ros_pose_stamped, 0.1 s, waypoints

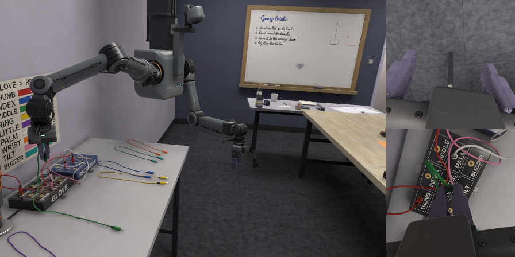R -77 -782 971, -19 17 -97, 65 76 0, 11. L 489 49 746, 0 0 -100, 0 -100 0, 94. Base. Camera 880 -1548 1436, -38 88 -29, 91 41 5
right_pose: {position: {x: -0.0767, y: -0.7824, z: 0.9711}, orientation: {x: -0.342, y: -0.931, z: -0.045, w: 0.119}}
right_gripper: {position: 0.0106}
left_pose: {position: {x: 0.4887, y: 0.0486, z: 0.7457}, orientation: {x: 1.000, y: 0.000, z: 0.000, w: 0.000}}
left_gripper: {position: 0.0940}
base: {forward: 0.0000, left: 0.0000, turn_left: 0.000}

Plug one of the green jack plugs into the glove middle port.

right_pose: {position: {x: -0.1345, y: -0.7624, z: 0.9120}, orientation: {x: -0.349, y: -0.904, z: -0.088, w: 0.228}}
right_gripper: {position: 0.0057}
left_pose: {position: {x: 0.4889, y: 0.0489, z: 0.7457}, orientation: {x: 1.000, y: 0.000, z: 0.000, w: 0.000}}
base: {forward: -0.0001, left: -0.0001, turn_left: 0.000}
